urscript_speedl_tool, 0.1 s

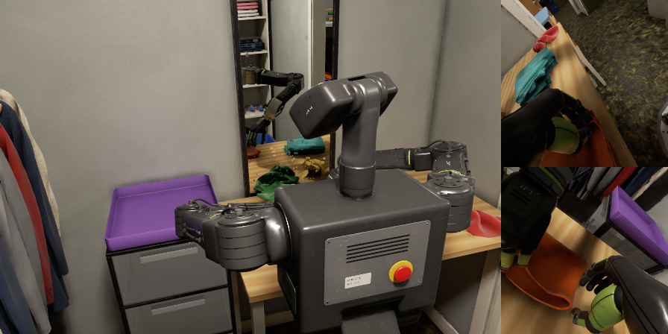R 192 696 1124, 0 100 0, -99 0 -13, 36, tips 15 21 124, 21 73 125, 4 73 125, -13 73 122, -28 75 109. L 197 753 961, -2 100 0, -97 -2 -25, 0, tips 17 -46 121, 24 -61 126, 4 -58 125, -13 -54 122, -27 -55 109. Base. Camera 1580, -2 40 92, 100 6 0

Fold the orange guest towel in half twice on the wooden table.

speedl(in_tool([0.000, 0.000, 0.000, 0.00, 0.00, 0.00]), a=5) # right
rq_move(159) # right
set_thumb([0.000, 0.000, 0.000]) # right
set_index([0.000, 0.000, 0.000]) # right
set_middle([0.000, 0.000, 0.000]) # right
set_ring([0.000, 0.000, 0.000]) # right
set_little([0.000, 0.000, 0.000]) # right
speedl(in_tool([0.006, -0.014, -0.002, 0.00, 0.00, 0.00]), a=5) # left
rq_move(255) # left
set_thumb([0.000, 0.000, 0.000]) # left
set_index([0.000, 0.000, 0.000]) # left
set_middle([0.000, 0.000, 0.000]) # left
set_ring([0.000, 0.000, 0.000]) # left
set_little([0.000, 0.000, 0.000]) # left
set_base([0.000, 0.000, 0.00])
